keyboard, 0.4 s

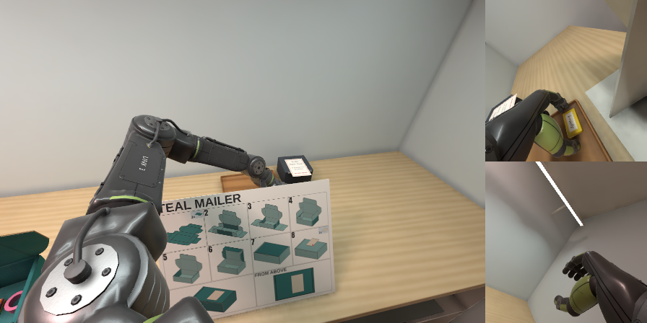R 506 219 -94, 14 43 89, 7 -90 42, 44, tips 14 17 124, 21 77 125, 4 77 125, -12 77 122, -27 80 109. L 135 574 499, 1 100 -7, -99 0 -16, 64, tips 15 -8 124, 24 -86 125, 6 -86 125, -10 -40 66, -21 -39 60. Base. Head 49 36. Camera 1457, 0 58 81, 100 0 0

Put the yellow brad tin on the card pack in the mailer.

L> d1 f3 s1
